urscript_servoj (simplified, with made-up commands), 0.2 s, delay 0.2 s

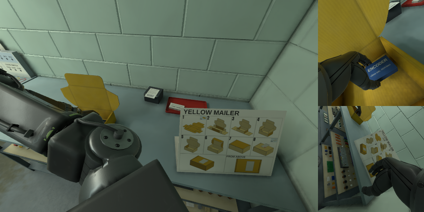R joints 52 74 -54 129 -77 52 135, 401 -171 987, 21 14 -97, 7 99 15, 43, tips 12 12 104, 18 67 105, 3 67 105, -11 68 102, -23 70 92. L joints 62 135 -130 91 32 19 80, 10 669 850, 11 -9 -99, -64 -77 0, 45, tips 13 -11 104, 17 -68 105, 3 -69 105, -11 -62 102, -23 -63 92. Torso joints 715. Base. Head 59 41. Camera 94 73 1393, 39 64 -66, 86 -51 0
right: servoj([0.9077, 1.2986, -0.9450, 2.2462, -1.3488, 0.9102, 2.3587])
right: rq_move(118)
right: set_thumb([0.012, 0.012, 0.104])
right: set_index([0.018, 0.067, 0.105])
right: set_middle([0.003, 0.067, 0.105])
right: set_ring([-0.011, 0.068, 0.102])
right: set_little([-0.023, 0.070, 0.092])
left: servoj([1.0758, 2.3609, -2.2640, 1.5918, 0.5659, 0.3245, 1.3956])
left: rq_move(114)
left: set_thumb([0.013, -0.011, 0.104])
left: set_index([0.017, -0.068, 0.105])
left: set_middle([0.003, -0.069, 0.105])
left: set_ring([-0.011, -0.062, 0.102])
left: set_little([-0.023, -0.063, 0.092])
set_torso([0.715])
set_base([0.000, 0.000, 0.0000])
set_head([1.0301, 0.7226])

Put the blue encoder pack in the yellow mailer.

right: servoj([0.9075, 1.2988, -0.9453, 2.2464, -1.3498, 0.9098, 2.3589])
right: set_thumb([0.013, 0.012, 0.104])
right: set_index([0.017, 0.067, 0.105])
right: set_middle([0.003, 0.068, 0.105])
left: servoj([1.1994, 2.3310, -2.3510, 1.5395, 0.5657, 0.2960, 1.3484])
left: rq_move(160)
left: set_thumb([0.015, -0.035, 0.099])
left: set_index([0.018, -0.053, 0.103])
left: set_middle([0.003, -0.060, 0.103])
left: set_little([-0.023, -0.064, 0.092])
set_base([0.000, 0.000, -0.0001])
